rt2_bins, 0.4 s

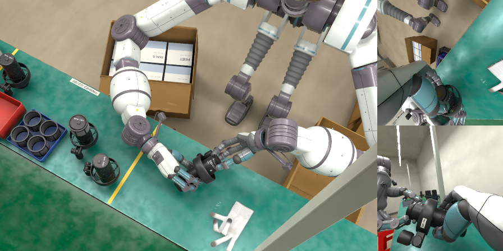R 748 -33 87, -19 81 -56, 70 51 50, 43, tips 21 23 153, 30 87 154, 6 86 154. L 673 17 129, 73 -54 -43, 65 33 69, 47, tips 25 -23 153, 30 -91 154, 6 -90 154. Camera 1167 121 1438, -38 -18 -91, -48 88 3

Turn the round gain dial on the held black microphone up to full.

0 128 128 128 128 128 128 194 128 128 128 128 128 128 128 128 128 128 127 128 128 128 128 147 130 134 129 128 123 129 128 126 129
